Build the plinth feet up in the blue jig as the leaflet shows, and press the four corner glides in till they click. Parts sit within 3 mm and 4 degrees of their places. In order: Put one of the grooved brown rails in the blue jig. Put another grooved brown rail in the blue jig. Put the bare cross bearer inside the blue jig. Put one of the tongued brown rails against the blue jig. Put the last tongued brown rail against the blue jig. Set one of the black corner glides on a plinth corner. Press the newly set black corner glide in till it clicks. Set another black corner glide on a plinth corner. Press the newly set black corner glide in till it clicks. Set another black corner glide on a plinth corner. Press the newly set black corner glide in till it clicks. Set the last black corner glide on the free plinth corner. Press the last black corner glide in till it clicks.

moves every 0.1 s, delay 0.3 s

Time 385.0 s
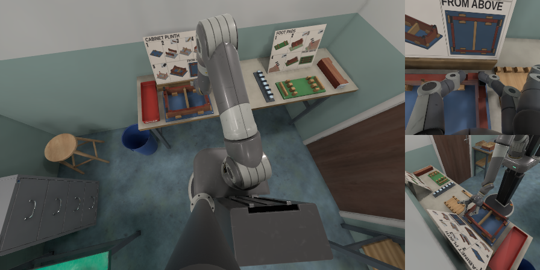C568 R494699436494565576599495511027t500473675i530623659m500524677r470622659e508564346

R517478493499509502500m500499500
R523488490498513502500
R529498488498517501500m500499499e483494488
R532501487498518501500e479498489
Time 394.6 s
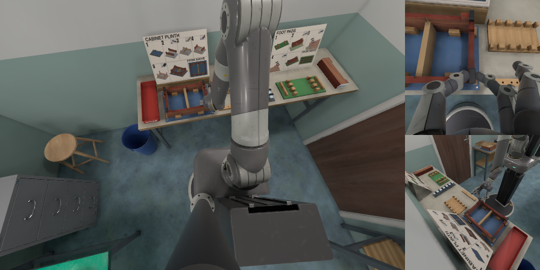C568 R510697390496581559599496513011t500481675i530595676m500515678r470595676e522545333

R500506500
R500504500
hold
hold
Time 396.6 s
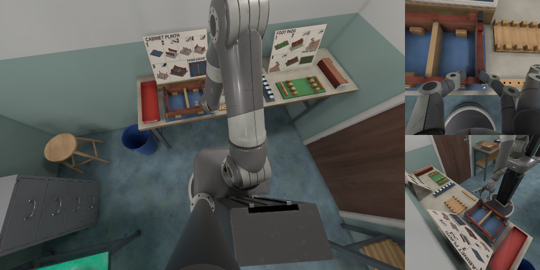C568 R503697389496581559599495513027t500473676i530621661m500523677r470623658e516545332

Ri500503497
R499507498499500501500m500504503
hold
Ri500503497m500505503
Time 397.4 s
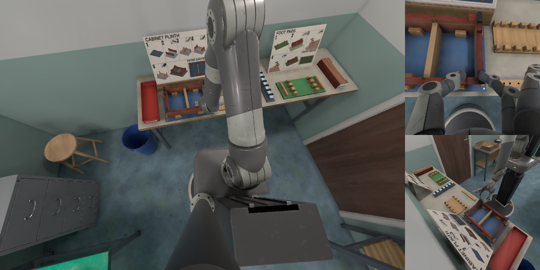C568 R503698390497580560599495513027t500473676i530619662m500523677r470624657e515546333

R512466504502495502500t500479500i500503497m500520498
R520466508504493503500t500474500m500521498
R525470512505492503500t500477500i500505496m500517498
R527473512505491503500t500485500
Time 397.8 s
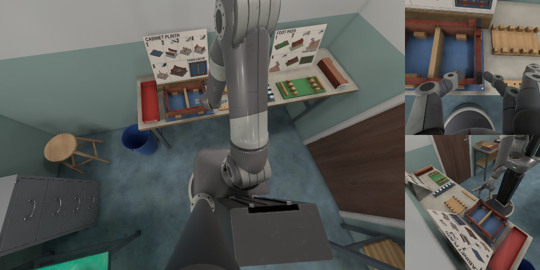C568 R507686391492579561598497518063t500458676i530616664m500545679r470624657e522538325

R526473511505491504500i500506495
R522478509504492503500i500505496
R516485506503494502500i500504496
R508492504502497502500i500503497
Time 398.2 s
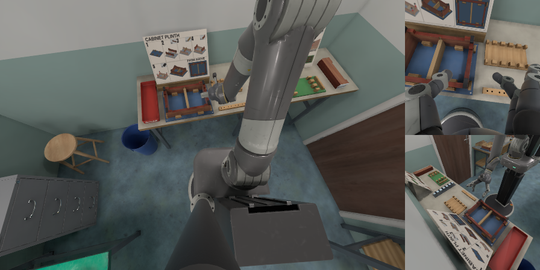C568 R517675395482574565596499528094t500441676i530620661m500558678r470624657e539532317

R503497502501499501500
hold
hold
hold
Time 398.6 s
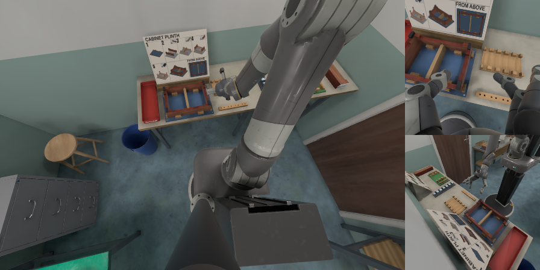C568 R521671397477572566594500534095t500440676i530624657m500558678r470624657e546531314

hold
hold
hold
hold
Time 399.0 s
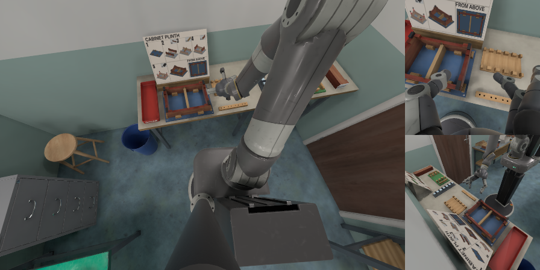C568 R521671397477572566594500534095t500440676i530624657m500558678r470624657e546531315

hold
hold
hold
hold
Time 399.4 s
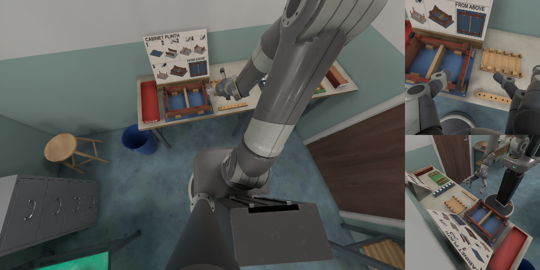C568 R521671397477572566594500534095t500440676i530624657m500558678r470624657e546531315

done
